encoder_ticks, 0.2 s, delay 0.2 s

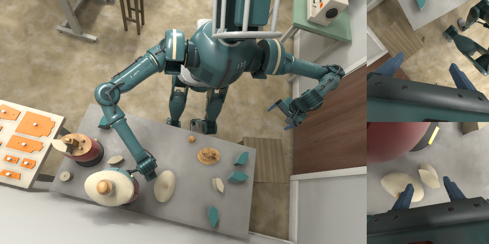R joints 89 51 -109 86 -89 70 -83, 502 -309 850, 0 0 -100, -88 -48 0, 69. L joints 68 84 -47 138 104 -106 2, 280 310 1043, 0 0 -100, -80 -59 0, 106. Torso joints 396. Base. Camera 604 -281 1835, -34 15 -93, 2 99 15
3061,2623,804,3026,1035,2844,1100,69,2818,2998,1515,3617,3233,845,2069,106,396,0,0,2048

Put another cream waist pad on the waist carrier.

3035,2621,801,3012,1025,2817,1092,69,2818,2998,1515,3617,3234,845,2069,106,396,0,0,2048
